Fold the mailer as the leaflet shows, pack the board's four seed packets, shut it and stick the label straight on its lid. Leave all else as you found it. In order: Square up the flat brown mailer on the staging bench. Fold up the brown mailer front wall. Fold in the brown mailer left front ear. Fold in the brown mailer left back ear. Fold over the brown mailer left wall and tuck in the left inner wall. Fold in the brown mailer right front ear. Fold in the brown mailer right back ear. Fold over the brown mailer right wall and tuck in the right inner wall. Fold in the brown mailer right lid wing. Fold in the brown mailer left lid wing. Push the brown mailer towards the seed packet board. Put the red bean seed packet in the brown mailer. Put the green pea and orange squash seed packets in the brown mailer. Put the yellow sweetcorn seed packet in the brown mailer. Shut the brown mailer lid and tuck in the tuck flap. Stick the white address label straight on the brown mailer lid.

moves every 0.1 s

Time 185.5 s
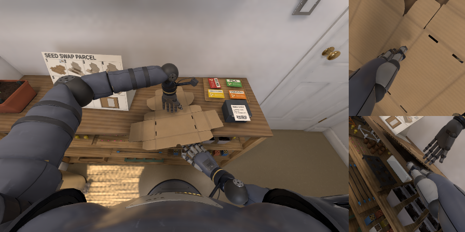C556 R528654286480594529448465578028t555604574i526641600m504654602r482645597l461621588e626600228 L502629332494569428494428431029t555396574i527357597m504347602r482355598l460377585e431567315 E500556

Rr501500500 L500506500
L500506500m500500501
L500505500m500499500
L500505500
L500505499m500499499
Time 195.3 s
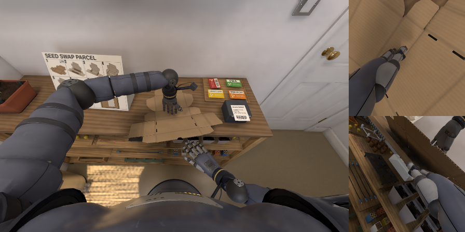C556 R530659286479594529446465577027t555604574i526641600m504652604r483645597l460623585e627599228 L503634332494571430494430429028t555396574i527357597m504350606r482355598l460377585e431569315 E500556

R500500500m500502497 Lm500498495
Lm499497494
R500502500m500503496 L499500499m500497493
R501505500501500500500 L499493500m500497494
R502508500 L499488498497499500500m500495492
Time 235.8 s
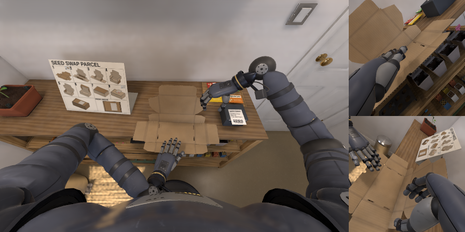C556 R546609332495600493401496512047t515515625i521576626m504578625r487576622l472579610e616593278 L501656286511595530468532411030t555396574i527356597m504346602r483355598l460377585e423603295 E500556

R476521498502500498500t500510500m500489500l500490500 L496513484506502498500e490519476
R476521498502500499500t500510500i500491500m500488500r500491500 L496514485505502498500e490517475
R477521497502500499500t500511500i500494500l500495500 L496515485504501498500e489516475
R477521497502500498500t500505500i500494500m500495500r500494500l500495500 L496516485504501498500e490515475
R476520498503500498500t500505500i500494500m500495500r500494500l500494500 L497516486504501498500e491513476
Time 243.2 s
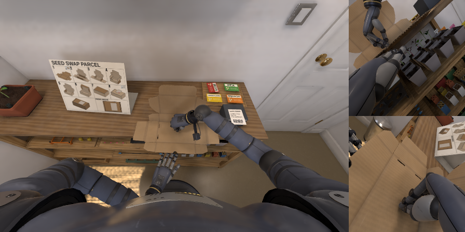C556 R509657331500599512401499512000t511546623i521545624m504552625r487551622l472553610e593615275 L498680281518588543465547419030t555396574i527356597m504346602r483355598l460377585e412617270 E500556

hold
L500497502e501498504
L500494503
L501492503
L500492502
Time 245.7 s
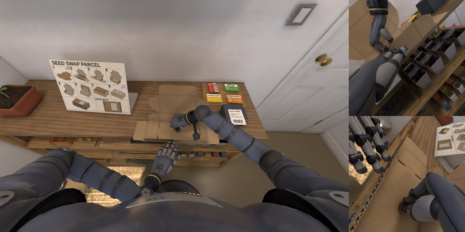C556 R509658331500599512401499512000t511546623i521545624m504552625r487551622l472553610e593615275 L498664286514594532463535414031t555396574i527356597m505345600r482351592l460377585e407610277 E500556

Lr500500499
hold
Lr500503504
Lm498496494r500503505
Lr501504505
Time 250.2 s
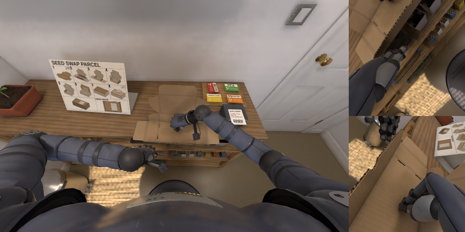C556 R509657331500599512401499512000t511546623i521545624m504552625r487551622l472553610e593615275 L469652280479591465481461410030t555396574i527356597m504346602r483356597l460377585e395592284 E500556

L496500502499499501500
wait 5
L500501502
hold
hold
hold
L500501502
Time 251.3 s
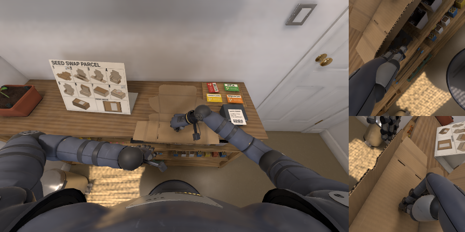C556 R509657331500599512401499512000t511546623i521545624m504552625r487551622l472553610e593615275 L469652280478591464482460410030t555396574i527356597m504346602r483356597l460377585e394592284 E500556

L500502504502501500500
L500503506503501499500
L500503506503500499500
L499503506503500499500
L499502505503500499500
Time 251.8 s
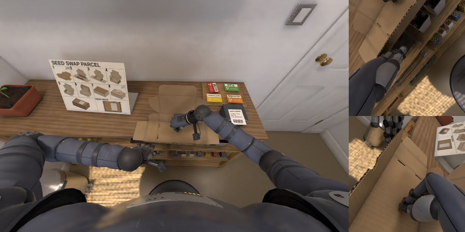C556 R509657331500599512401499512000t511546623i521545624m504552625r487551622l472553610e593615275 L469653283479593470481466408030t555396574i527356597m504346602r483356597l460377585e393592283 E500556

L498501505502501500500
L498499505500501500500
L498498506
L497498506500501500500
L497498506r499499500
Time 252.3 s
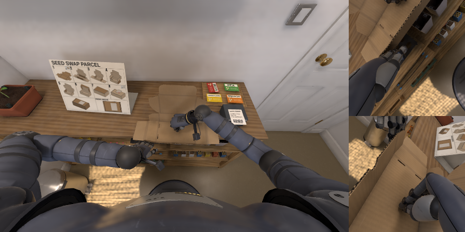C556 R509657331500599512401499512000t511546623i521545624m504552625r487551622l472553610e593615275 L467653285479593471479467408030t555396574i527356597m504346602r483356597l460377585e392590282 E500556

L497498506499501500500
L497498506m500500499r499500501e496492502
L496498505499501500500r500501501
L496498505499501500500
L497497506m499499499r500499499
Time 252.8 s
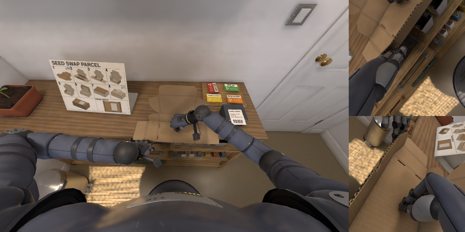C556 R509658331500599512401499512000t511546623i521545624m504552625r487551622l472553610e593615275 L466652287478593470477465409029t555396574i527356597m505348603r482356598l460377585e390587283 E500556

L497497506499501500500m499498498r500499499
L497498506499502500500
L497498506m499499499r500500499
L497498506500501499500m499498499r500501500
L497498507499501499500
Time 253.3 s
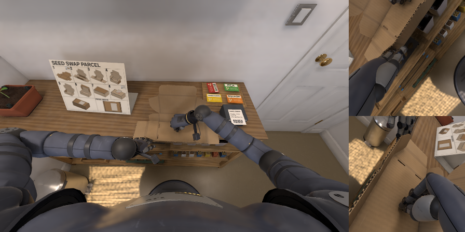C556 R509658331500599512401499512000t511546623i521545624m504552625r487551622l472553610e593615275 L464650290478593469475464410029t555396574i527356597m505348603r482355597l460377585e388584282 E500556

L498498507499502500500m499498497
L498499507500502500500m499499499r500499500
L498500507500502500500m499498498
L498500507500502500500m500497497
L499499507500502500500m500497496
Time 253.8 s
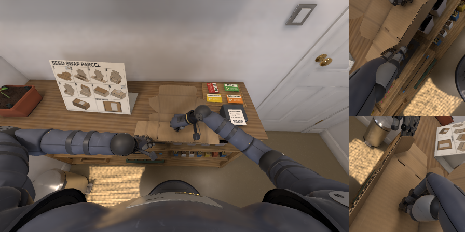C556 R509658331500599512401499512000t511546623i521545624m504552625r487551622l472553610e593615275 L463650293477592469471463412029t555396574i527357598m504346602r482355597l460377585e387582282 E500556

L498499507499502499500i500500499
L498499507499502499500i500500499
L498499507500502500500i500499498
L499500506500502500500m500499498
L499500507500502500500m500498497
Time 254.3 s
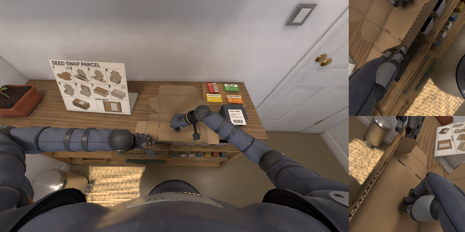C556 R509658331500599512401499512000t511546623i521545624m504552625r487551622l472553610e593615275 L462649295476592469468463413028t555396574i527359599m504347603r482355597l460377585e386580282 E500556

L499499507500502499500m500498497
L499499507500503499500m500499498
L499499507499503499500
L499499508499503499500i500497497
L500499508500503500500
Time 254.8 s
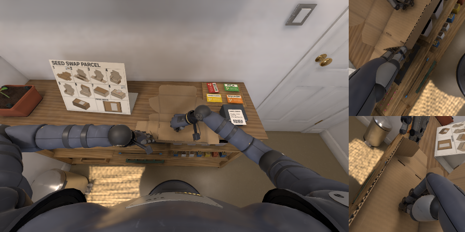C556 R509658331500599512401499512000t511546623i521545624m504552625r487551622l472553610e593615275 L461648299475592470462462415027t555396574i526358598m504349605r482355597l460377585e385578282 E500556

L500499507500503500500i500497496
L500499507499503499500i500496496
L500500507499503499500
L500500507500504499500i501497497
L500499507500504499500i501497496
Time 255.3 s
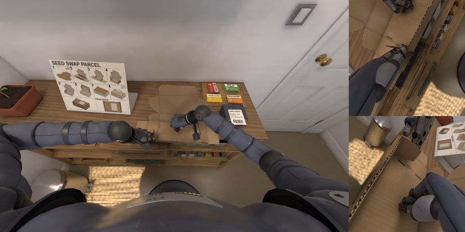C556 R509658331500599512401499512000t511546623i521545624m504552625r487551622l472553610e593615275 L461648302474592471456462418029t555396574i526355595m504349605r482355597l460377585e384577282 E500556

L500499507499503499500i501498497
L500500505
L500500503500501500500i502499498
L500500502i502500499
Li501501501
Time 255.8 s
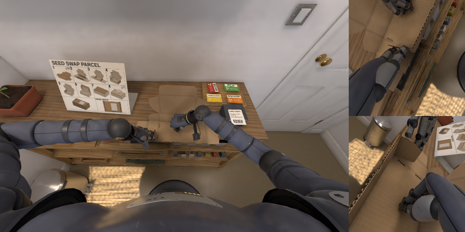C556 R509658331500599512401499512000t511546623i521545624m504552625r487551622l472553610e593615275 L461647303474592471454462420029t555396574i527354593m504349605r482355597l460377585e384576282 E500556

hold
L501501502500501500500i501500500
L502501503500504499500i501501501
L504500505500505499500i501501502
L504499505499506499500
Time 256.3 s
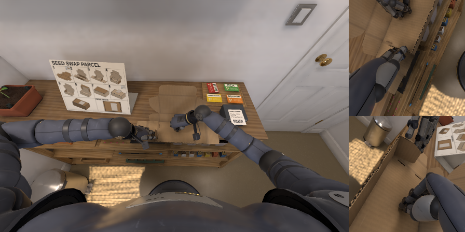C556 R509658331500599512401499512000t511546623i521545624m504552625r487551622l472553610e593615275 L462647304474593473450463422029t555396574i527356596m504349605r482355597l460377585e385576283 E500556

L505499505499506499500i500502502
L505500505500506499500i501500500e502496505
L504500504500507499500i500500499
L504500504500507499500i501500499
L505501503500508499500
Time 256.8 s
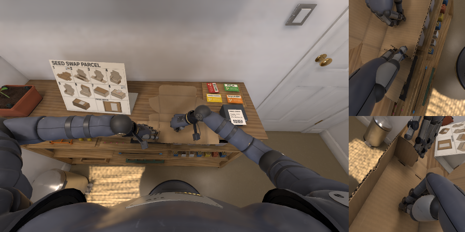C556 R509658331500599512401499512000t511546623i521545624m504552625r487551622l472553610e593615275 L464647306472593476440464429028t555396574i527358597m504349605r482355597l460377585e386575285 E500556

L506501502500508498500
L506501502500508498500i501501501
L506502501500507499500
L506503500500507499500
L505503500500506499500
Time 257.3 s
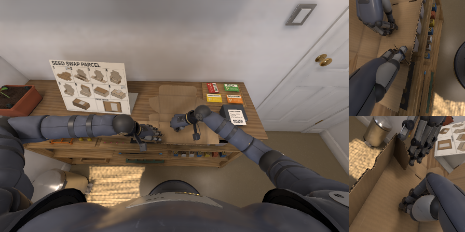C556 R509658331500599512401499512000t511546623i521545624m504552625r487551622l472553610e593615275 L467648306471594480429465438027t555396574i527359599m504349605r482355597l460377585e387575286 E500556

hold
L501501501500501499500i501499499
hold
hold
Li501499499
L497500502
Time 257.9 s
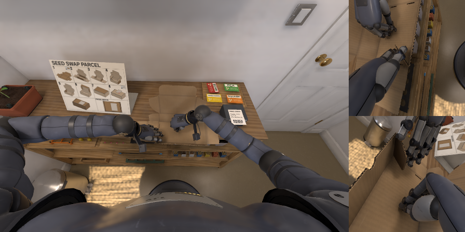C556 R509658331500599512401499512000t511546623i521545624m504552625r487551622l472553610e593615275 L468648306472594481428466439027t555396574i527358598m504349605r482355597l460377585e387575286 E500556

L488500506499502500500i501498499
L479500509498503500500
L475500511498503500500i500498498
L475501511498503500500i500500499
L475501511498503500500i500501500
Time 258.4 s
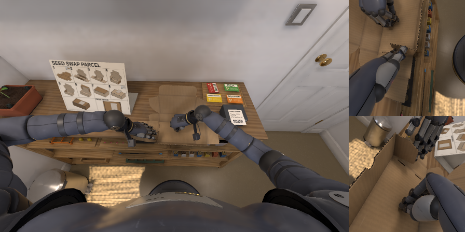C556 R509658331500599512401499512000t511546623i521545624m504552625r487551622l472553610e593615275 L458648310471594480425465444028t555396574i527356597m504349605r482355597l460377585e381571281 E500556

L476501512498503500500
L478501515498505500500i500501500
L481500519497507500500i500501500
L483500521495509500500i500497496
L486500523495510501500
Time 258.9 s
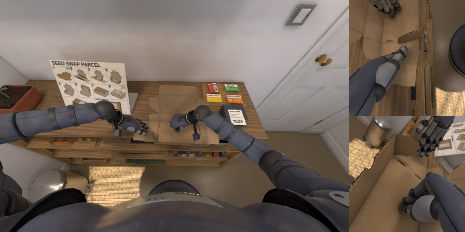C556 R509658331500599512401499512000t511546623i521545624m504552625r487551622l472553610e593615275 L446648319469592478419462455026t555396574i527361603m504349605r482355597l460377585e379567279 E500556

L486501524495511501500e507496514
L486500524495511501500
L487500525495511501500i500501500
L489500525495511500500i500497496
L492500526495510501500
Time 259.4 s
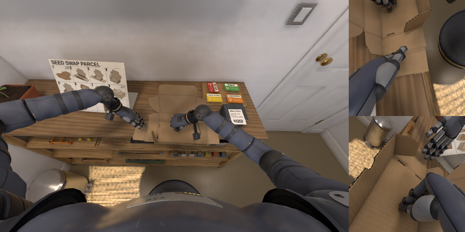C556 R509657331500599512401499512000t511546623i521545624m504552625r487551622l472553610e593615275 L439647331463590477413458476026t555396574i526361603m504349605r482355597l460377585e384565286 E500556

L496500528494509501500
L498501528494510501500
L498501528494510501500i500501500
L499501527495509501500i501497496
L502502527495510501500
